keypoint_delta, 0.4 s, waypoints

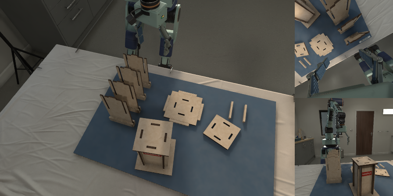R -19 557 595, 0 100 0, -81 0 59, 112. Base. Camera 838, -6 85 53, 100 8 0

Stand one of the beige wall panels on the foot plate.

R464500457463500487535500514 B500500500
